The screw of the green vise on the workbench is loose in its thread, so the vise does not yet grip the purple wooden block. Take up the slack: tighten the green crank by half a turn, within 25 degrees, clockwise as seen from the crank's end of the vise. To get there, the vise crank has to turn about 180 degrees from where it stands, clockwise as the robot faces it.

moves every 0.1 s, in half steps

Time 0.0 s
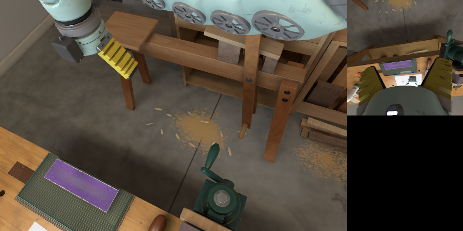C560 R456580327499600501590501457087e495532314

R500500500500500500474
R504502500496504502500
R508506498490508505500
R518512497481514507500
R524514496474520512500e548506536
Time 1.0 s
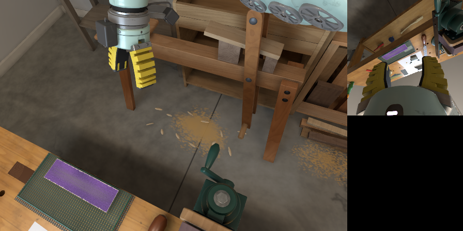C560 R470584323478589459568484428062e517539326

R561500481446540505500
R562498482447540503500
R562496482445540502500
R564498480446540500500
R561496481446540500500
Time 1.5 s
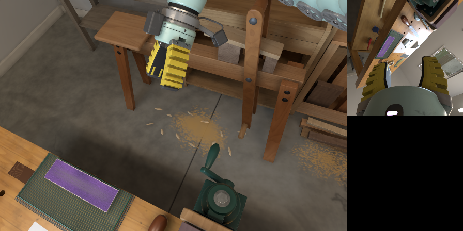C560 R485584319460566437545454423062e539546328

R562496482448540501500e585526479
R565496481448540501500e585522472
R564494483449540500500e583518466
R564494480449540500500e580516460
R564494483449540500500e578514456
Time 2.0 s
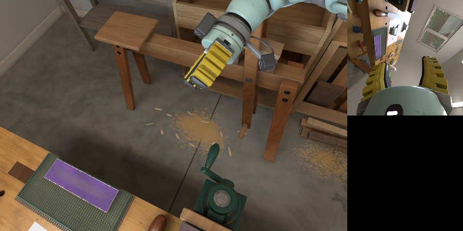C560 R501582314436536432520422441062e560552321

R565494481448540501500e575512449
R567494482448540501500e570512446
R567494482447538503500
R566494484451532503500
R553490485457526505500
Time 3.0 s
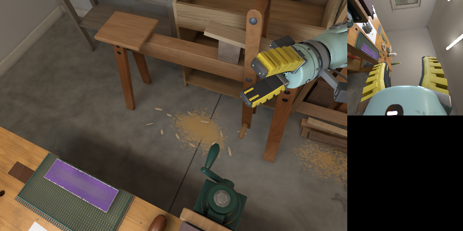C560 R525580308410495457508400496062e582556301

hold
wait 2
R500506500
R500514500e503510507
R500526500e506522506
R500536500e506536501
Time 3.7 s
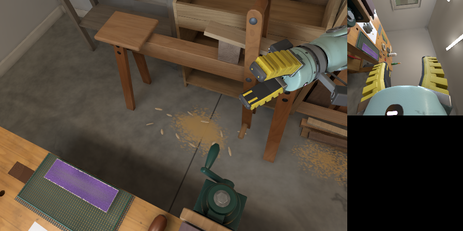C560 R525583308410495456508400496062e582558302

R499542502e501544498
R500552500e497550501
R500560500e492552505
R500554500e493550503
R500546500e497546501
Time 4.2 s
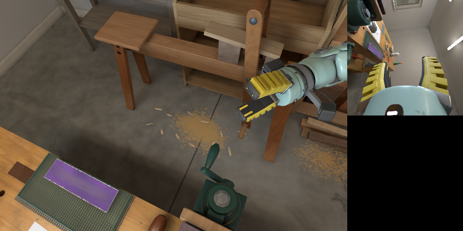C560 R525595308410494456508400496062e581571303

R502540501e503542499
R500544500e503542499
R500546500e500544500
R500544500e500544500
R500544500e500544500
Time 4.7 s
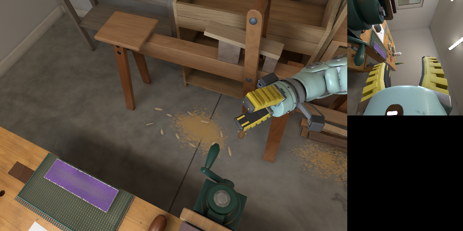C560 R525606308410494456508400496062e581582302

R500544500e500544500
R500542500e500542500
R500540500e503540499
R500542500e501542498
R500546500e500546500
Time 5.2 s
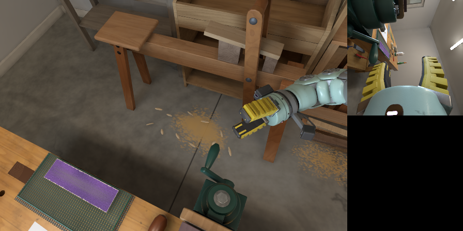C560 R525617308410495456508400496062e581592302

R500546500e500546500
R500544500e500544500
R500542500e500542500
R500540500e500542500
R500542500e500542500
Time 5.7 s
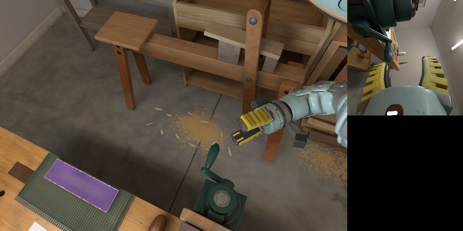C560 R525628308410494456508400496062e581604302

R500542500e500542500
R500542500e500542500
R500540500e500542500
R500536500e504540498
R500528500e508536495
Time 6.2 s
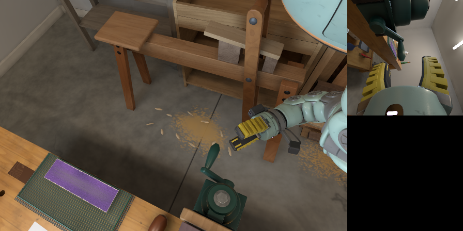C560 R525638308410494456508400496062e581614302

R500518500e507524497
R500508500
hold
hold
hold
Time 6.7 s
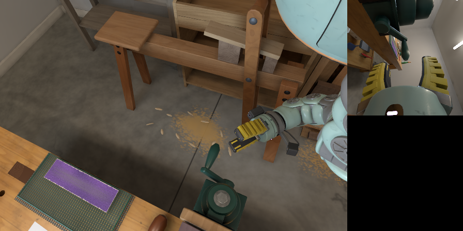C560 R525641308410495456508400496062e582617302

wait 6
R498500499
R489500496501500503500
R475500487503500507500
R460500481506500513500
R453498477510500518500
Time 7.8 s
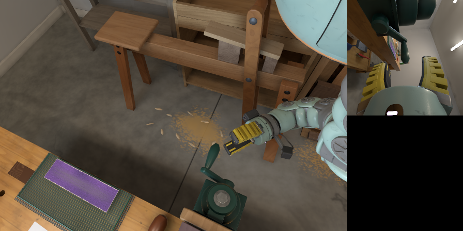C560 R520641306411491456513401494062e580619300

R451496477511500521500
R453496477511500521500
R462496482509500517500
R473498486507500511500
hold
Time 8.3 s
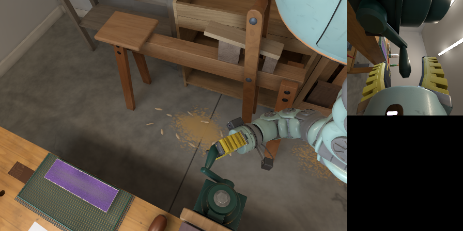C560 R510640301413481455528405486062e574624298

R497500498
R500500500500500500500
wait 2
R500500500500500500460
R500500500500500500460
R500500500500500500460
hold
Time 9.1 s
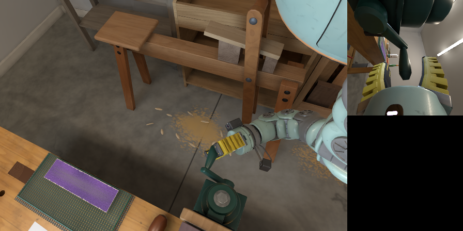C560 R509640300413480455529405486061e573624298

hold
R500500500500500500460
R500500500500500500466
hold
hold
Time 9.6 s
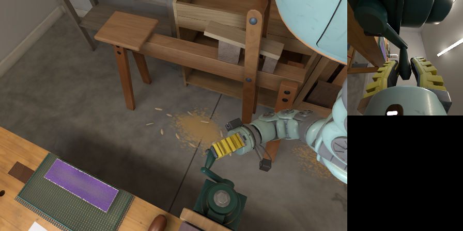C560 R509640300413480455529405486023e573624298

hold
hold
hold
R497502501498500496496
R493508503493500489500
R490516505487500478500
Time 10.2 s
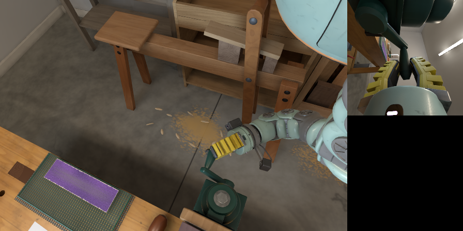C560 R509640301413482455526404488022e573624298

R486522508485500467500
R486530508479500457500
R486540508474502447500
R489548507471502440500
R494550506470500437500
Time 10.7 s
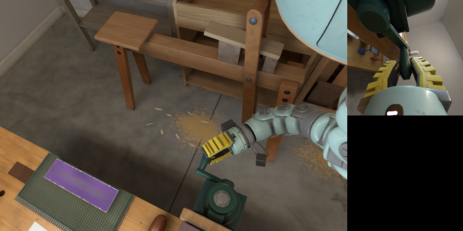C560 R505649302411509456487401507022e575620300

R501550503470498437500
R507550500468500436500
R511550497468500436500
R516548496470500437500
R520544494469500439500
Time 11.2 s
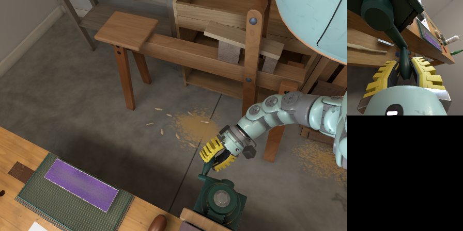C560 R507661301425542448438427531022e574614309

R526542492470502437500
R530538490470500437500
R535534488470500437505
R539530486470500437500
R543526484471500436500
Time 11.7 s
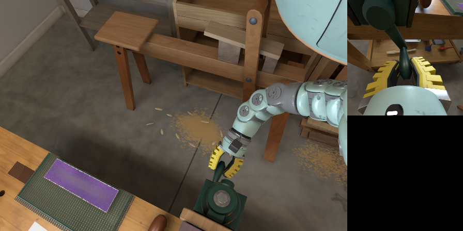C560 R515669297453559434413479544022e568611318

R545520483471498436500
R549514481471498436500
R550508479471498436500
R553502478471498436500
R553494478468498436500
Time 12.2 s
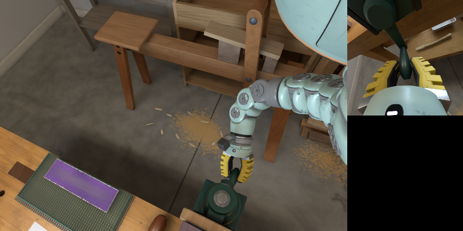C560 R524670293482557420415533542022e559612322

R553488478468498436500
R548484478471498440500
R542482481474498447500
R534482486479498457500
R529486487485498467500
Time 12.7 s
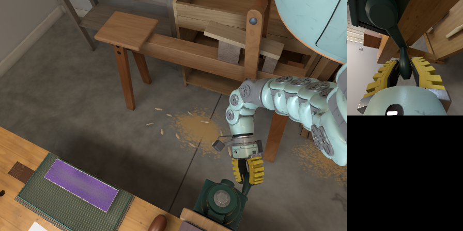C560 R533666288507538408445579528022e552614323

R522490490489496479500
hold
R515500495498498496500
hold
hold
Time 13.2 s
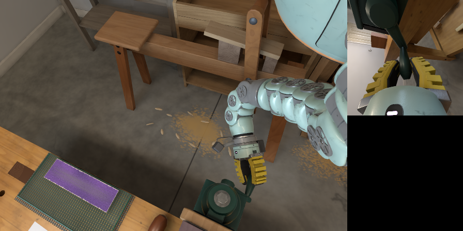C560 R535664288511533406452584524023e550615323

R504500500500500500500
hold
hold
hold
R502500501500500500500
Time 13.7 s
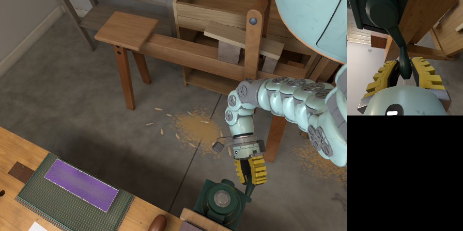C560 R535664288511533406452584524022e550615323

hold
hold
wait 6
R500500500500500500540
R500500500500500500540
R500500500500500500540
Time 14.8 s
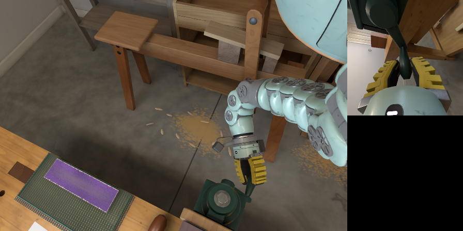C560 R535664288511533406452584524022e550615323

R502500501500500500540
R500500500500500500536
hold
hold
hold
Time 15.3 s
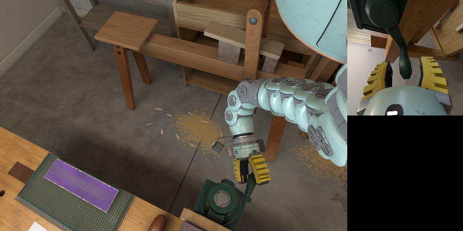C560 R535664288512533406452584524060e550615323

hold
hold
R506500506502498501500
R517502518504496505500
R529504534510492511500
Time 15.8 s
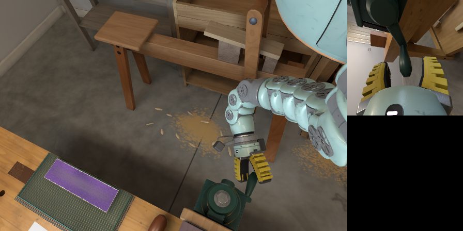C560 R536664289512535407451584525062e550614323

R532506555516488517500
R533508569521486520500
R531510577524486522500
R528512573523486521500
R523512563520490517500
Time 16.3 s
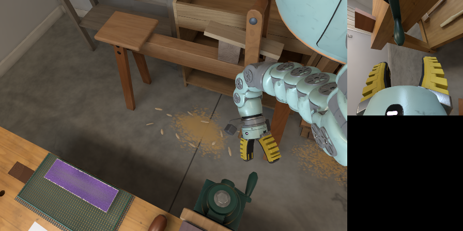C560 R544666305514552416435569532062e552608328

R516510547516492512500
R511508532512494507500
R505506519507496504500
R502502508
hold
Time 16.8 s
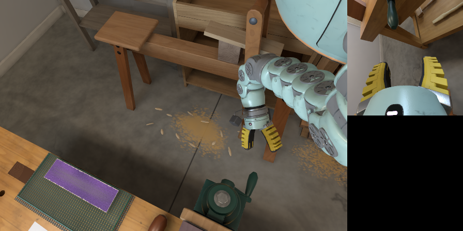C560 R546668313514560421429562534062e551607330

hold
hold
hold
hold
hold
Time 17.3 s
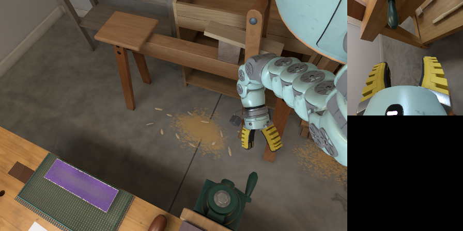C560 R546668313514560421429562534062e551607330

hold
hold
hold
hold
hold
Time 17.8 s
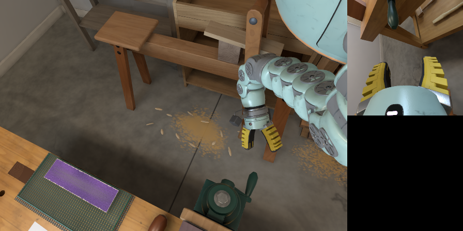C560 R546668313514560421429562534062e551607330

done
